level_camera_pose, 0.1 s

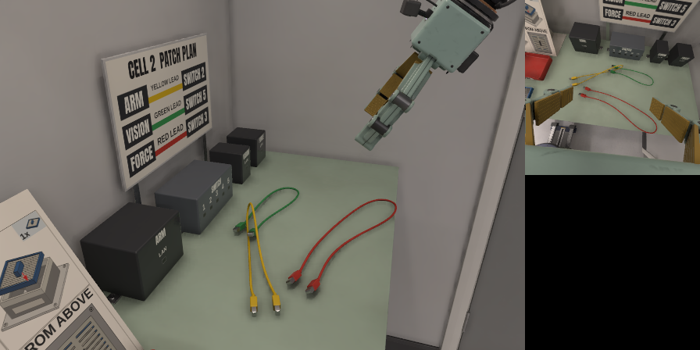R 192 247 719, -51 84 15, 30 1 95, 176. Base. Camera 525, 0 43 90, 100 0 0
R548562430449584515530501595176 B500500500

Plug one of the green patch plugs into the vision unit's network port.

R548562434446582518531500595176
